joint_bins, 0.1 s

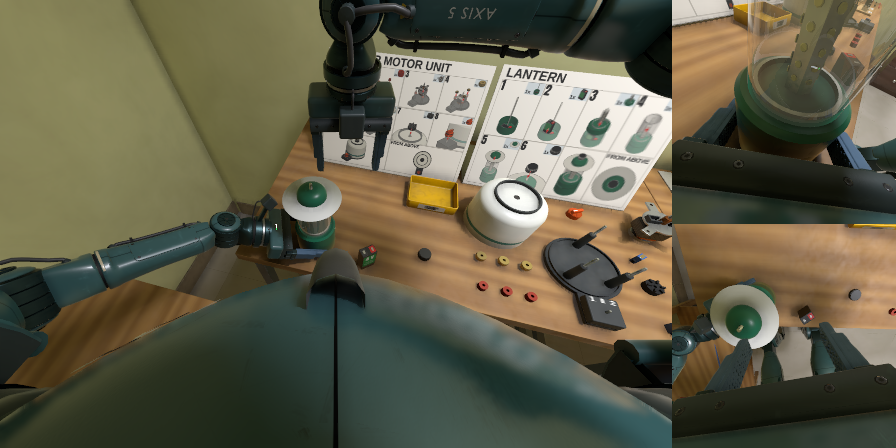R joints 103 18 -95 96 -78 88 -104, 431 -20 261, 0 -1 -100, 1 -100 1, 81. L joints 38 43 -74 88 135 -29 86, 436 43 24, 17 -91 -38, -98 -18 0, 90. Torso joints 413. Base. Head 0 55. Camera 101 0 550, 57 0 -82, 0 -100 0

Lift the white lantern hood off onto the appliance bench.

127 119 129 120 128 128 129 187 128 128 128 128 128 128 128 186 128 128 128 128 128 128
